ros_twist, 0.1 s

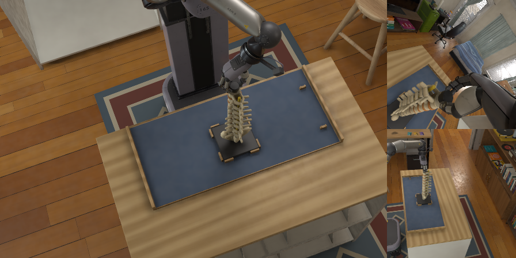R 476 -49 1169, 0 0 -100, 1 -100 0, 23, tips 12 22 104, 21 57 105, 6 58 105, -9 36 47. Base. Camera 1183 -318 2475, -43 8 -90, 33 94 -7

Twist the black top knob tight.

twist: {linear: {x: 0.004, y: -0.004, z: 0.003}, angular: {x: 0.03, y: -0.02, z: -0.03}}
gripper: {position: 0.008}
thumb: {thumb_x: 0.000, thumb_y: 0.000, thumb_z: 0.000}
index: {index_x: 0.000, index_y: 0.000, index_z: 0.000}
middle: {middle_x: 0.000, middle_y: 0.000, middle_z: 0.000}
ring: {ring_x: 0.000, ring_y: 0.000, ring_z: 0.000}
cmd_vel: {linear: {x: 0.000, y: 0.000}, angular: {z: 0.00}}
